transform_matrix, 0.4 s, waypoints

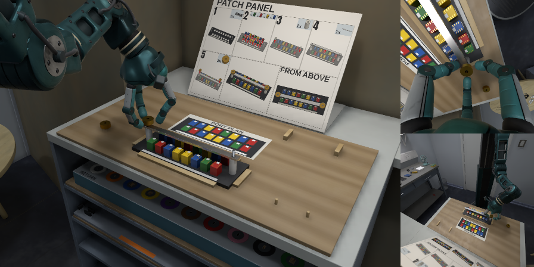R 530 -94 78, 1 1 -100, -6 100 1, 35, tips 0 -27 152, 23 13 151, -21 12 152. Base. Camera -178 -289 464, 86 9 -51, 10 -99 0
matrix: -0.998 -0.063 0.010 0.530 -0.063 0.998 0.008 -0.094 -0.010 0.008 -1.000 0.078; gripper: 0.035; thumb: 0.000 -0.027 0.152; index: 0.023 0.013 0.151; middle: -0.021 0.012 0.152
base: 0.000 0.000 0.000

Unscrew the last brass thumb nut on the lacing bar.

matrix: -0.689 0.725 0.004 0.530 0.725 0.689 0.002 -0.095 -0.001 0.005 -1.000 0.079; gripper: 0.038; index: 0.024 0.013 0.152; middle: -0.023 0.013 0.152
